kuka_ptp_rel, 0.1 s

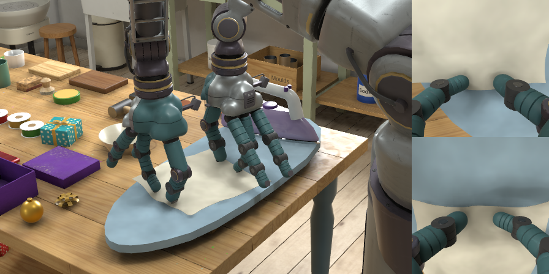R joints 11 52 2 102 -48 29 -133, 674 -263 80, 3 -1 -100, -97 25 -3, 39, tips 0 -35 232, 37 164 207, 0 32 234, -37 164 206. L joints -12 69 5 81 -37 43 30, 724 -64 78, -2 0 -100, -97 25 2, 38, tips 0 35 232, 37 -164 207, 0 -30 234, -37 -164 207. Torso joints 233. Camera -215 969 866, 56 -71 -43, -80 -60 -4

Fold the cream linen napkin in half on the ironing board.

R: PTP_REL {A1 -0.02, A2 0.12, A3 -0.08, A4 -0.02, A5 -0.03, A6 -0.11, A7 0.03}
R: GRIP(39.7)
L: PTP_REL {A1 -0.02, A2 -0.04, A3 0.04, A4 -0.07, A5 0.05, A6 0.13, A7 -0.04}
L: GRIP(40.5)
